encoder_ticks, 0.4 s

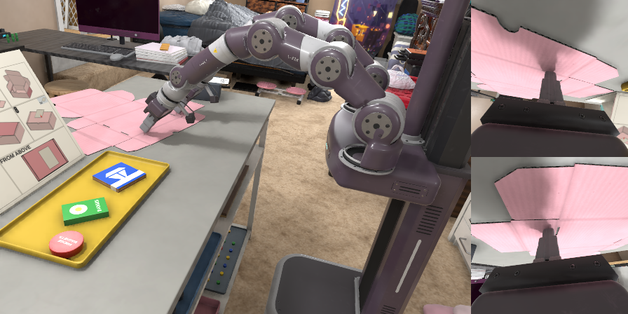R joints -8 52 11 67 -16 19 23, 686 -116 824, 52 -1 -85, 3 100 0, 0. L joints -10 53 14 62 -14 16 19, 705 89 827, 58 -4 -81, 6 100 0, 0. Torso joints 600. Base. Camera 200 980 1283, 20 -86 -47, -96 -27 10
1951,2638,2171,2814,1870,2266,2314,0,1932,2649,2205,2749,1891,2235,2262,0,600,0,0,2048

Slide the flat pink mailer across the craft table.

1952,2655,2174,2801,1862,2257,2322,0,1932,2659,2212,2745,1880,2224,2274,0,600,0,0,2048
